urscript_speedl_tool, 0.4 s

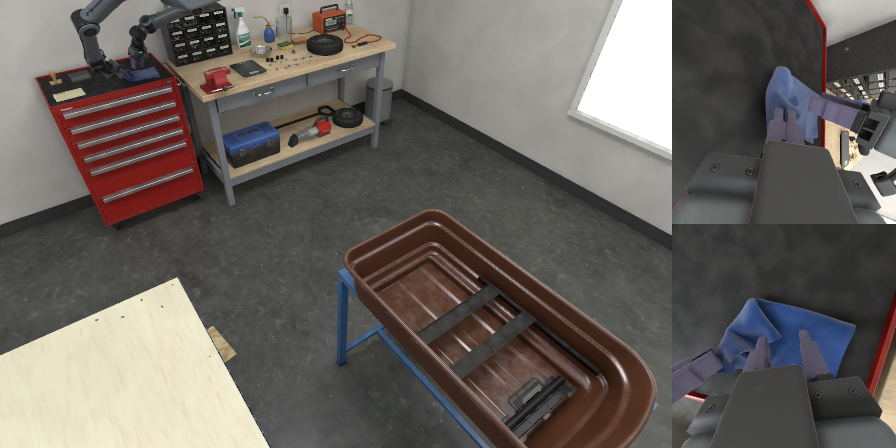R -1162 1025 2494, -36 91 20, 55 4 83, 41. L -1218 1030 2400, 14 54 83, 65 -68 34, 4. Base. Camera 2049, 0 68 74, 100 0 0

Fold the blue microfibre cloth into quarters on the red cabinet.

speedl(in_tool([0.026, -0.027, 0.027, 0.03, -0.04, -0.32]), a=5) # right
rq_move(143) # right
speedl(in_tool([0.000, 0.000, 0.000, 0.00, 0.00, 0.00]), a=5) # left
rq_move(255) # left
set_base([0.000, 0.000, 0.000])
